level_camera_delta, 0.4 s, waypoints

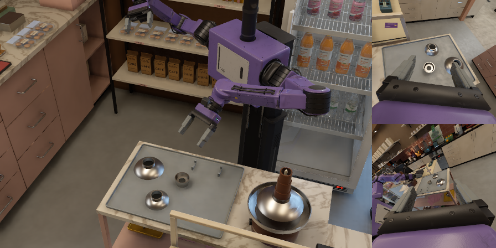R -211 938 1751, 0 23 -97, -94 32 8, 94. L 14 1110 1224, -58 60 -55, -69 0 73, 89. Camera 1319, 0 65 76, 100 0 0

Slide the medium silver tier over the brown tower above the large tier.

R500500500500500500500 L377604549500541502500
